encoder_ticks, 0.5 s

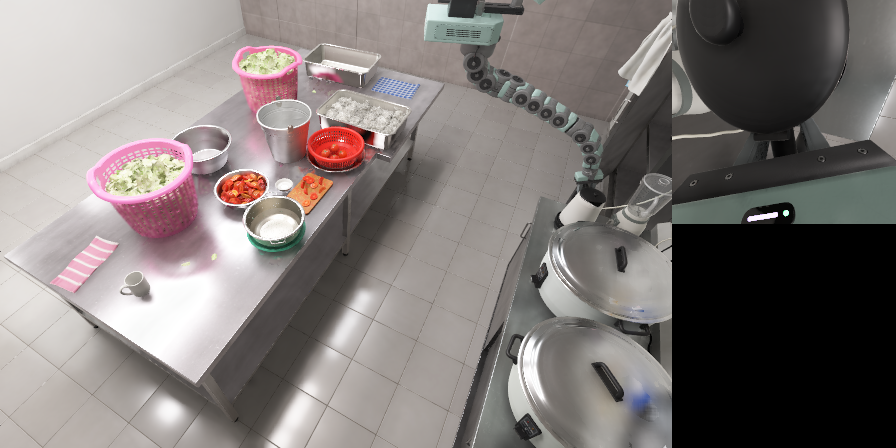R joints 7 26 8 -2 9 -18 61, 801 -228 903, 28 -4 -96, -96 -4 -27, 42. Torso joints 415. Base. Camera -216 -1847 2255, -12 66 -74, 98 18 0
2125,2342,2144,2027,2150,1839,2744,42,415,0,0,2048

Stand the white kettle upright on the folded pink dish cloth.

2124,2343,2145,2026,2151,1839,2742,0,415,0,0,2048
